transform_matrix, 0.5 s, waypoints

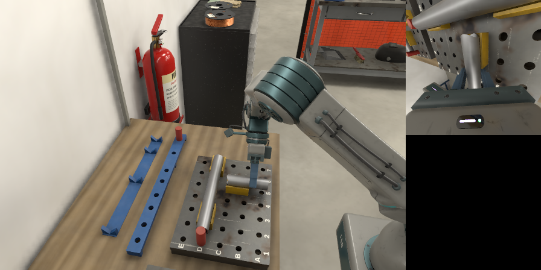R 412 -208 925, -4 57 -82, 3 -82 -57, 33. Base. Camera 407 406 1597, 19 -75 -63, -97 -23 -2
matrix: 0.999 0.032 -0.039 0.412 0.049 -0.824 0.565 -0.208 -0.014 -0.566 -0.824 0.925; gripper: 0.033
base: 0.000 0.000 0.000

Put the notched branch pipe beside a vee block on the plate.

matrix: 0.998 0.039 -0.043 0.412 0.056 -0.823 0.565 -0.208 -0.014 -0.566 -0.824 0.925; gripper: 0.048
